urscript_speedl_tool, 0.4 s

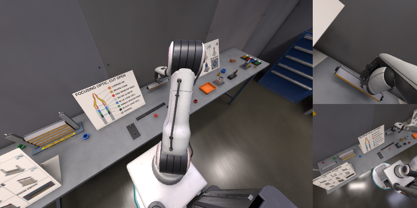R 17 678 787, -9 98 18, -47 -21 86, 0, tips 21 58 176, 33 75 178, 9 76 177, -15 61 79, -32 60 72. Base. Head -34 52. Camera 778, 0 79 62, 100 0 0

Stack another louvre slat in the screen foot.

speedl(in_tool([0.083, -0.088, -0.132, 0.12, 0.00, 0.02]), a=5)
rq_move(255)
set_thumb([0.000, 0.000, 0.000])
set_index([0.000, 0.000, 0.000])
set_middle([0.000, 0.000, 0.000])
set_ring([0.000, 0.000, 0.000])
set_little([0.000, 0.000, 0.000])
set_base([0.000, 0.000, 0.000])
set_head([0.00, 0.00])
